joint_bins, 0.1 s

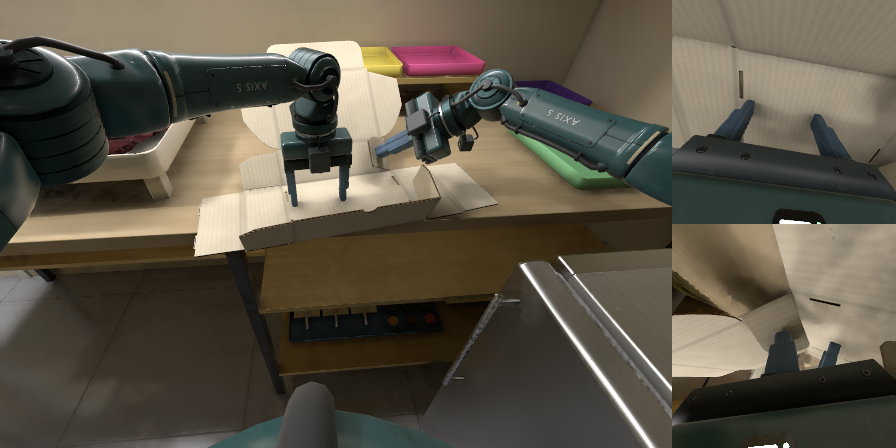R joints 86 40 -83 70 -59 51 -91, 643 -138 57, 35 71 -61, -82 -7 -56, 0. L joints 104 0 -110 54 -67 82 -123, 558 -5 15, 1 0 -100, 11 -99 0, 80. Torso joints 259. Base. Head -4 42. Camera 111 -6 344, 74 -5 -67, -7 -100 0

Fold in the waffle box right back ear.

128 125 127 127 126 126 130 0 128 128 128 128 128 128 128 209 128 128 128 128 128 128
